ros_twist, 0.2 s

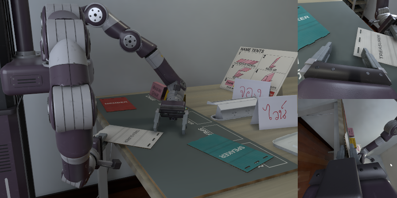R 164 -108 11, 48 88 0, 0 0 100, 18. L 406 -138 31, -46 -73 -51, -84 54 -1, 94. Base. Camera 29 -977 400, 32 91 -27, 94 -33 0

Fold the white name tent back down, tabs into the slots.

right_twist: {linear: {x: -0.001, y: -0.002, z: 0.001}, angular: {x: 0.00, y: 0.00, z: -0.02}}
right_gripper: {position: 0.018}
left_twist: {linear: {x: 0.000, y: 0.000, z: 0.000}, angular: {x: 0.00, y: 0.00, z: 0.00}}
left_gripper: {position: 0.094}
cmd_vel: {linear: {x: 0.000, y: 0.000}, angular: {z: 0.00}}
